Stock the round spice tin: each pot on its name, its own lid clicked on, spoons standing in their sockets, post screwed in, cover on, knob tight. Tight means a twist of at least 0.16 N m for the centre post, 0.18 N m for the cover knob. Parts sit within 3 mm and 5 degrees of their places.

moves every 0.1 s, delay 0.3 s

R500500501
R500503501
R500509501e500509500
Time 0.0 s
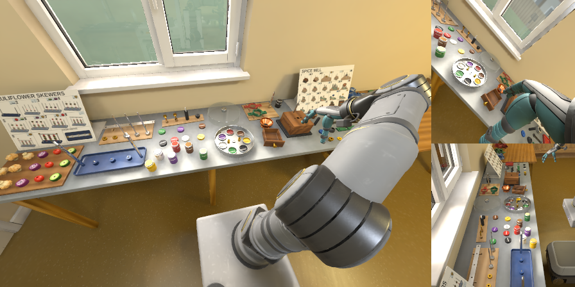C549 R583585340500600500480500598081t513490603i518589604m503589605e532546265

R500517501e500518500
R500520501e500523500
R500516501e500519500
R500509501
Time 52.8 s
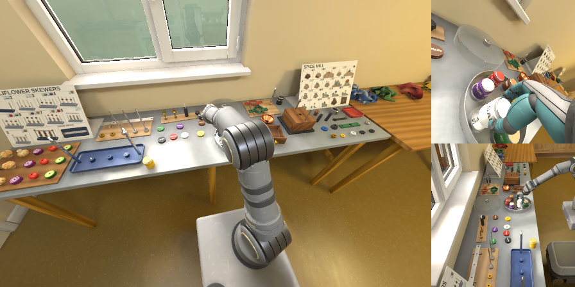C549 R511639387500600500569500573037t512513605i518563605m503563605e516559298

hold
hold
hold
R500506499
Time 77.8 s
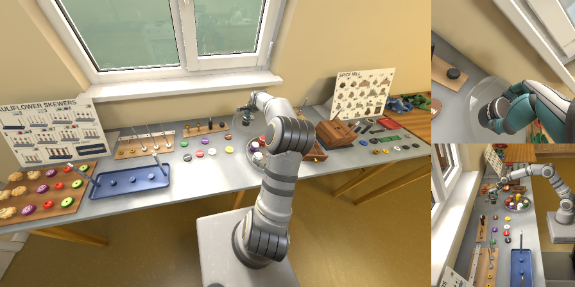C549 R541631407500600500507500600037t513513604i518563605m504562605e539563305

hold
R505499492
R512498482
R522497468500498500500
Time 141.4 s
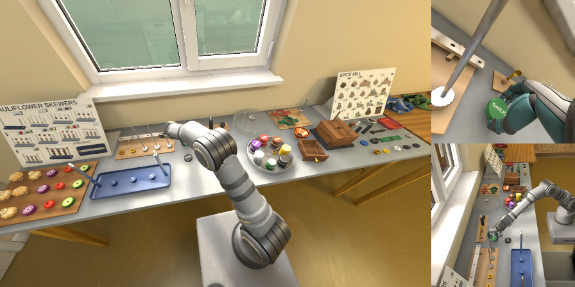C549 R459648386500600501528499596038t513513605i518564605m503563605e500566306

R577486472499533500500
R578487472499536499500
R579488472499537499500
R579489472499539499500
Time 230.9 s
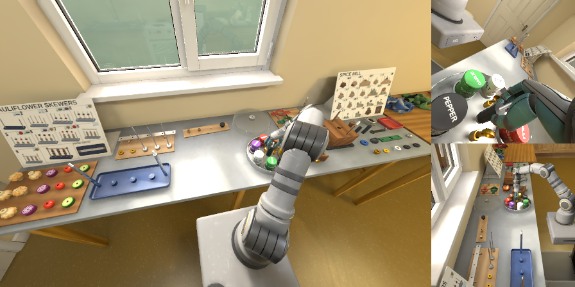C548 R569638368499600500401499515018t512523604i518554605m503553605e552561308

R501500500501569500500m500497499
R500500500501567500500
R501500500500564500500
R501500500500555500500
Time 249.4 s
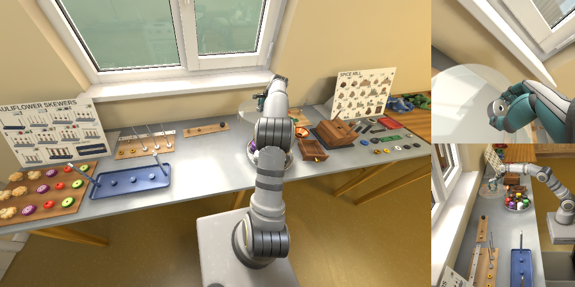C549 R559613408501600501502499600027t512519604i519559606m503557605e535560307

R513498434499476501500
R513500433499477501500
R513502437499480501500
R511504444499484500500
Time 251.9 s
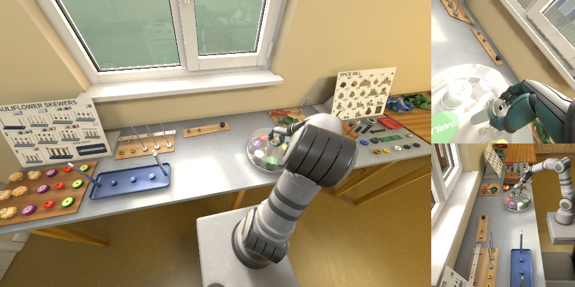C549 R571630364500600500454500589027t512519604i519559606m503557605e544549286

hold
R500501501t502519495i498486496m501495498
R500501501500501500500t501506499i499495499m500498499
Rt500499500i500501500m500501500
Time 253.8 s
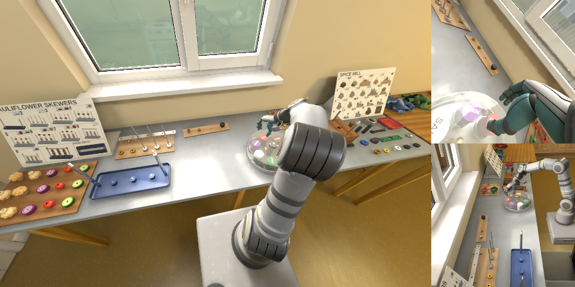C549 R555622380500600500452500588042t513512604i518567606m503567606e540550292

R452517546501498500500
R452517546501498501500
R452518546501498500500
R452518545501498500500
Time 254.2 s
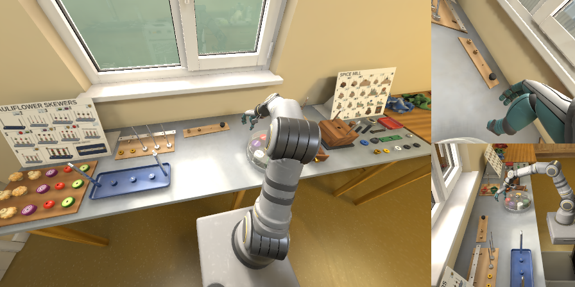C549 R535628395501600500450501586042t513512604i518567606m503567606e535557303

R454519543501498500500
R458519539
R468519530501499500500
R479518520
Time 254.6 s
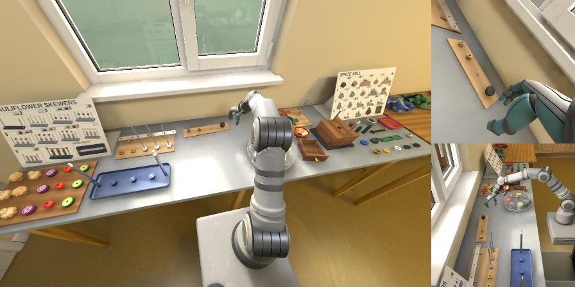C549 R518634410501600500447501585042t513512604i518567606m503567606e530568316

R490514511
R496510505
R499506501
hold
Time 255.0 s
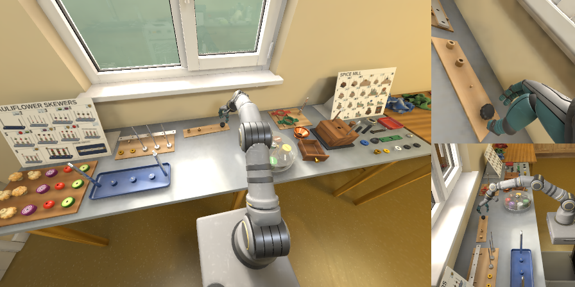C549 R508641420501600500446500584042t513512604i518567606m503567606e526579323

R501501500
hold
hold
hold
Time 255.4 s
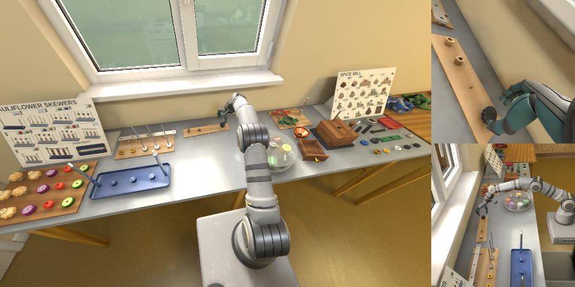C549 R507643420501600500446500584042t513512604i518567606m503567606e526579323

hold
hold
R501500500
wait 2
R502505500
R502511501
R502517501
R501518500
R501516500
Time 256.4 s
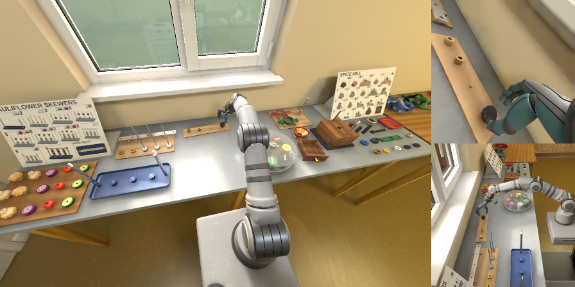C549 R508644420501600501446500584042t513512604i518567606m503567606e526580324

R500512500
R500507500
R500503500
hold
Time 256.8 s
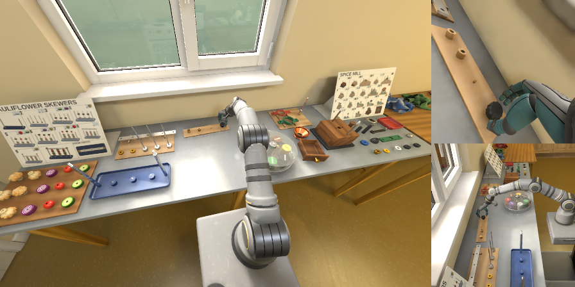C549 R508650421501600500446500584042t513512604i518567606m503567606e527582325

hold
hold
Rt500506500i500495500m500494500
hold
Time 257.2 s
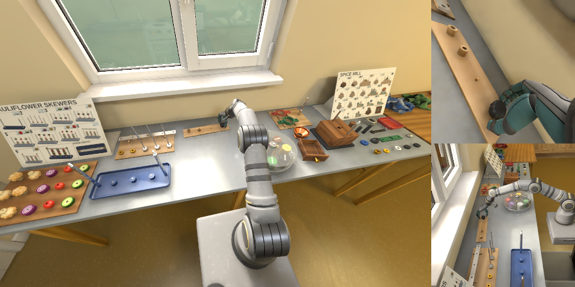C549 R508651421501600500446500584042t513512604i518567606m503567606e527582325

Ri500494500m500494500
Rt500504500i500494500m500494500
Rt500504500i500494500m500494500
Rt500499500i500499500m500494500
Rt500501500i500497500m500499500
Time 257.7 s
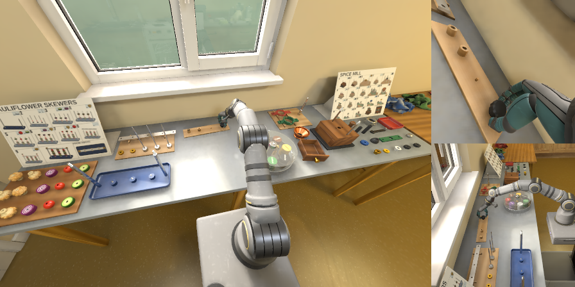C549 R508651421501600500446500584031t513517605i518561606m503560606e527582325

Rt500508499i500494499m500498499
Rt501515497i499490497m501497498
Rt501514497
Rt501515497i499491498m500495499
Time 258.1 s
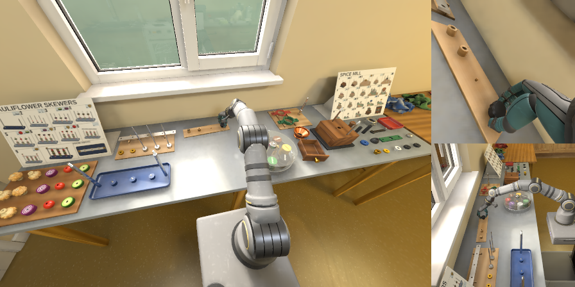C549 R508651421501600501446500584029t513516605i518559606m503557606e527582325

Ri500490498m500495499
R500498500
R500492500t501515497
R501484499500499500500
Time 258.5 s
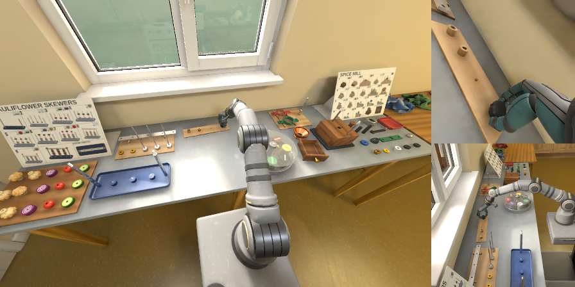C549 R508651421501600500446500584027t513518605i518558606m503556606e527582325

R506479494500497500500t501516496i499489497
R514478487500494500500m500495498
R527477475500488501500e517474485
R539475463499481500500t502516496m500494498
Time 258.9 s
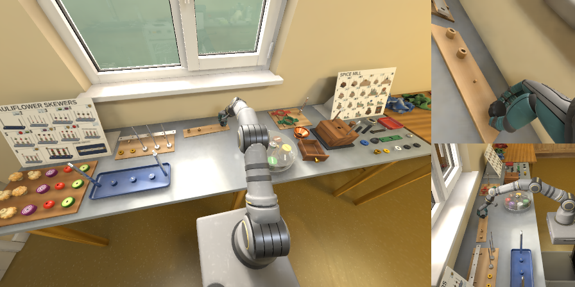C549 R508647420501600501445500584027t513518605i518558606m503556606e527580324

R548473453499474500500t502517496i499488497
R554472447499468500500t502518496m501494498
R557473445499464501500
R559473444499462501500
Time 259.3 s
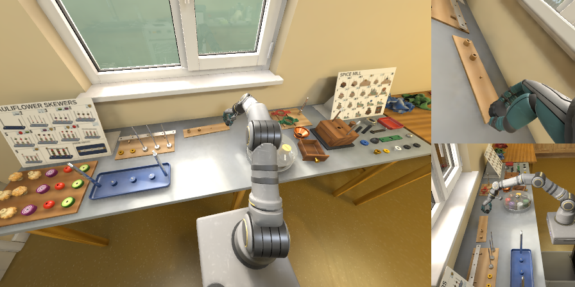C549 R522638407501600501427500569027t513518605i518558606m503556606e534571318

R559474443499461501500
R559474443499461500500
R559475443499462500500
R559476444499465500500
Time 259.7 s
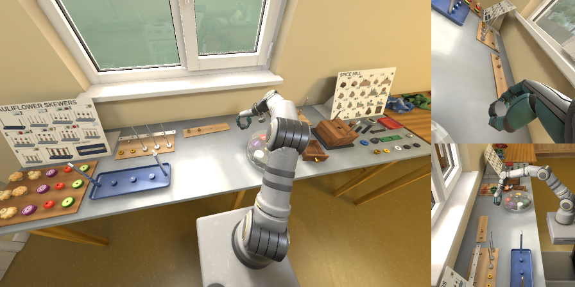C549 R539630391500600501407500537027t513518605i518558606m503556606e545565311

R554480448499471500500
R546485455499477500500
R533494468498485500500
R521502480498491500500
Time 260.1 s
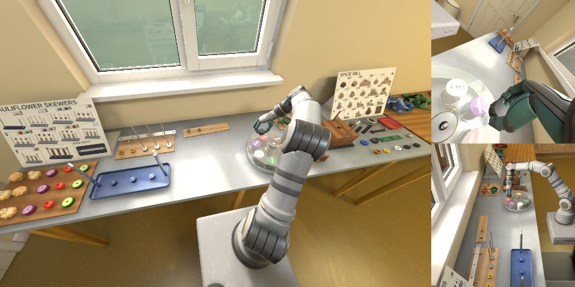C549 R559622373500600502400500497027t513518605i518558606m503556606e552564306

R511507491
R504508496
R501506499
R500504500
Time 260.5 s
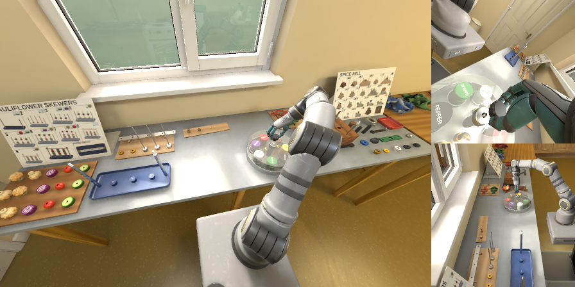C549 R571620364500600500401500484027t513518605i518558606m503556606e558563305

hold
hold
hold
hold
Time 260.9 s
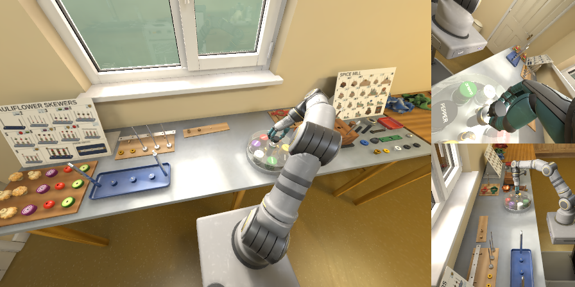C549 R568623364500600500402500483027t513518605i518558606m503556606e555564305

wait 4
R499501501
R499502501
R499504502
R499504501
R499505501
R500505500
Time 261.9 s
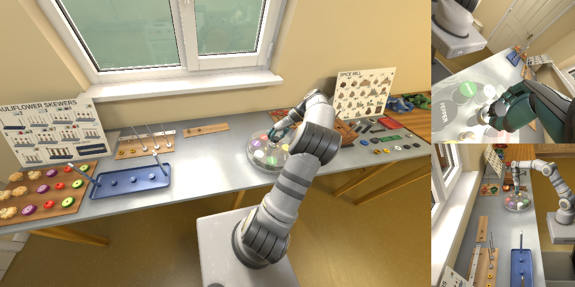C549 R571623364500600500401500483027t513518605i518558606m503556606e558563305

R500505500
R500505500
R500504500
hold
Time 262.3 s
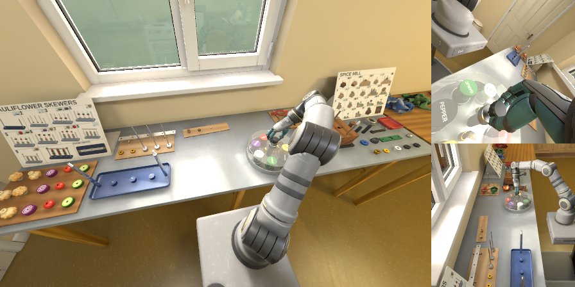C549 R567626364500600500402500483027t513518605i518558606m503556606e555565305

R500500500
hold
hold
hold
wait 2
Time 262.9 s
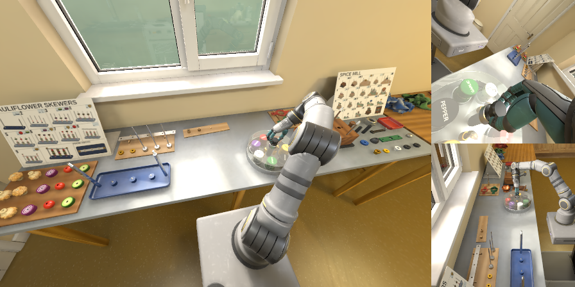C549 R571625364500600500401500483027t513518605i518558606m503556605e558564305

R500500501500509500500
R500500501500521500500
R500500501500538500500
R500500501500551500500
R500500501501560500500
R500500501501564500500
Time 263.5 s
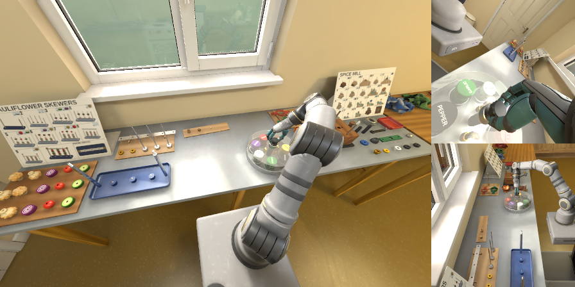C549 R571625364500600500400500504027t513518605i518558606m503556605e557561302

R500500501500565500500
R501500501500564500500
R501500500500564500500
R501500500501563500500
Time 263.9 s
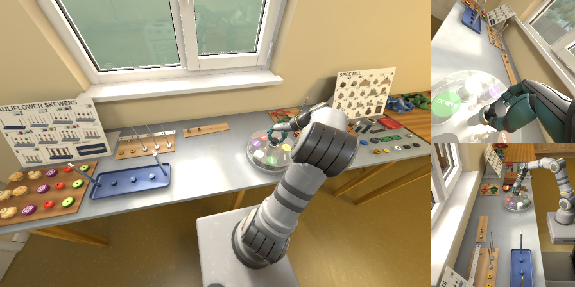C549 R571625365500600500428500569027t513517605i518557606m503556605e549551290

R500500500501556500500
R500501500500548499500
R500501500500542499500
R500501500500539499500
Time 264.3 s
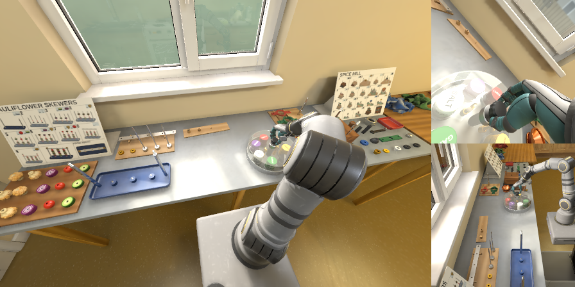C549 R571625365500600500493500600027t512518605i518558606m503556605e539546278

R499501501501537500500
R499501501500536500500
R499501501500538499500
R500501501499545499500
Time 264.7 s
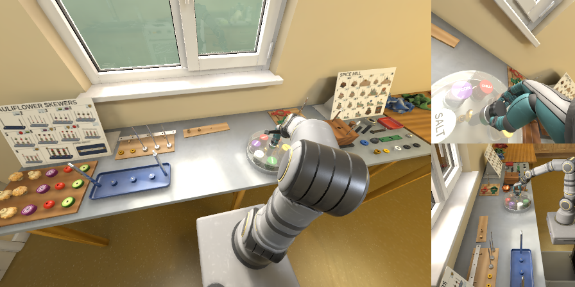C549 R571625364500600500541500591027t512518605i518558606m503557606e536545274

R500500500499553498500
R501500500499559498500
R500500500500563498500
R500500501500564498500
